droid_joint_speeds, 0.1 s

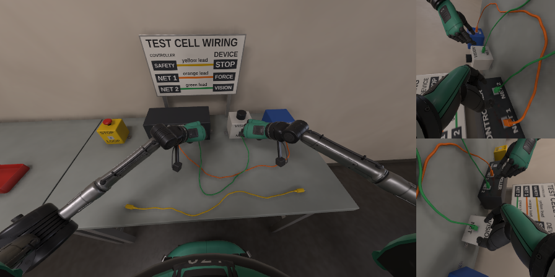R joints 33 59 -44 108 57 -35 -52, 547 -207 111, 65 -16 -74, 23 97 0, 26, tips 15 19 124, 15 75 125, 6 44 74, -10 41 65, -22 39 59. L joints 34 30 -46 107 29 -50 -40, 541 34 111, 66 12 -74, -20 98 -2, 26, tips 15 -19 124, 15 -75 125, 6 -43 74, -10 -40 66, -22 -40 58. Torso joints 289. Base. Head -2 43. Camera 117 -4 563, 67 -3 -74, -4 -100 0

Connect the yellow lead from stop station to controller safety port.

[-0.40, -0.07, 0.34, 0.45, -1.18, -0.49, 1.30, 0.72, 0.000, 0.000, 0.000, 0.000, 0.000, 0.000, 0.000, 0.000, 0.000, 0.000, -0.010, -0.006, 0.000, 0.000, 0.000, -0.23, -0.16, 0.06, 0.34, -0.81, -0.54, 0.64, 0.73, 0.000, 0.000, 0.000, 0.000, 0.000, 0.000, 0.000, 0.000, 0.000, 0.000, 0.000, 0.000, 0.000, 0.000, 0.000, 0.000, 0.000, 0.000, 0.00, 0.00, 0.00]
